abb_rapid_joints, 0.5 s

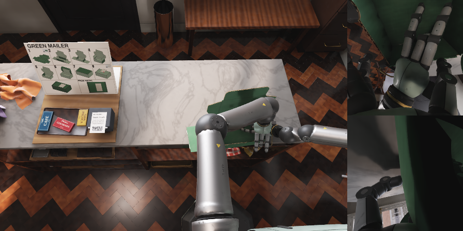R joints 73 39 -118 95 -14 -31 30, 603 -142 863, 56 24 -79, -18 97 17, 5, tips 0 -13 128, 23 81 143, 0 9 129, -23 78 145. L joints 82 0 -106 71 -56 3 -29, 532 -127 938, 0 -29 -96, 98 -17 5, 126, tips 0 76 145, 23 -102 129, 0 -74 147, -23 -102 129. Torso joints 866. Base. Camera 200 338 1940, 40 -2 -92, -4 -100 1
T_ROB_R: MoveAbsJ [72.7,39.5,-117.9,95.3,-13.7,-31.4,30.0], vmax, fine, tool0;
T_ROB_R: g_MoveTo 4.6;
T_ROB_R: Set_thumb [0.0,-13.4,127.9];
T_ROB_R: Set_index [23.0,81.3,143.1];
T_ROB_R: Set_middle [0.0,8.9,129.0];
T_ROB_R: Set_ring [-23.0,78.1,144.9];
T_ROB_L: MoveAbsJ [82.1,0.5,-106.0,71.0,-56.0,3.1,-29.0], vmax, fine, tool0;
T_ROB_L: g_MoveTo 126.1;
T_ROB_L: Set_thumb [0.0,75.9,144.9];
T_ROB_L: Set_index [23.0,-102.3,129.2];
T_ROB_L: Set_middle [0.0,-74.1,146.7];
T_ROB_L: Set_ring [-23.0,-102.4,128.9];
Set_torso [865.6];
Set_base [0.0,0.0,0.0];

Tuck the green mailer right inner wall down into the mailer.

T_ROB_R: MoveAbsJ [72.1,38.8,-118.2,94.5,-13.0,-32.2,29.8], vmax, fine, tool0;
T_ROB_R: g_MoveTo 0.0;
T_ROB_R: Set_thumb [0.0,1.6,118.0];
T_ROB_R: Set_index [23.0,78.0,144.6];
T_ROB_R: Set_middle [0.0,-15.0,111.0];
T_ROB_R: Set_ring [-23.0,78.0,145.0];
T_ROB_L: MoveAbsJ [80.6,-0.3,-106.9,69.0,-54.8,2.8,-30.1], vmax, fine, tool0;
T_ROB_L: g_MoveTo 121.2;
T_ROB_L: Set_thumb [0.0,75.9,145.5];
T_ROB_L: Set_index [23.0,-102.2,128.4];
T_ROB_L: Set_ring [-23.0,-102.5,128.8];
